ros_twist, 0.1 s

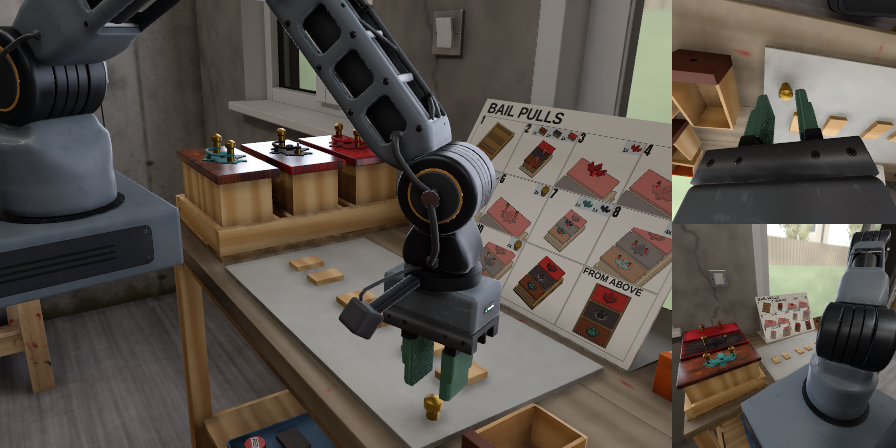R 285 -466 60, 0 0 -100, -22 97 0, 28. Base. Camera -81 -795 376, 56 76 -32, 80 -60 0

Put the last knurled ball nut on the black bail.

twist: {linear: {x: -0.001, y: 0.007, z: -0.045}, angular: {x: 0.00, y: 0.00, z: 0.00}}
gripper: {position: 0.028}
cmd_vel: {linear: {x: 0.000, y: 0.000}, angular: {z: 0.00}}
